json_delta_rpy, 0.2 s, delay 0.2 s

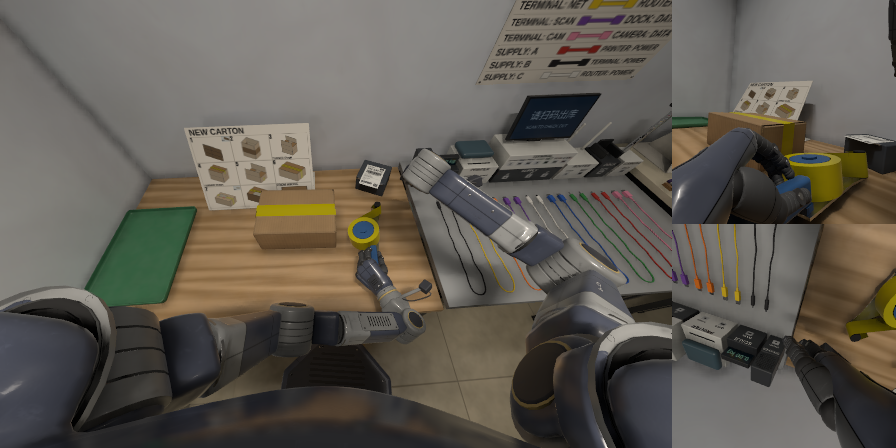R 637 -234 1056, 95 -31 0, 0 0 -100, 29, tips 56 104 74, 26 143 96, 4 153 102, -18 145 97, -40 124 84. L 433 -92 824, 85 -1 -52, -32 -80 -51, 12, tips 29 -27 125, 21 -57 124, 6 -50 119, -8 -33 110, -22 -22 82. Base. Head 3 56. Camera 103 2 1480, 56 4 -83, 6 -100 0

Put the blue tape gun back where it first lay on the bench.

{"right": {"grip": 0.31}, "left": {"position": {"x": 0.7, "y": -0.1, "z": -2.3}, "grip": 0.00}}
